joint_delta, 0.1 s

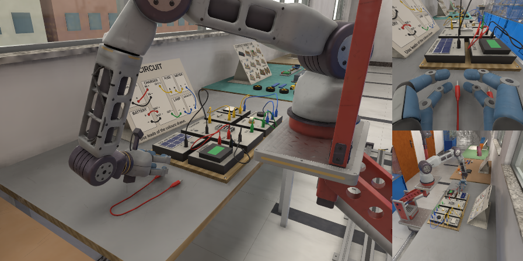R joints -48 69 91 -41 81 -104, 631 199 51, 4 -91 -41, -100 -5 0, 22, tips 18 -20 130, 18 18 128, -18 18 147, -18 -18 147. Torso joints 496. Base. Camera 131 768 451, 50 -78 -37, -84 -54 -1

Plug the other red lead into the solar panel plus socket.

R500508492499500500501t500499500i500499500m500500500r500500500 B500500500
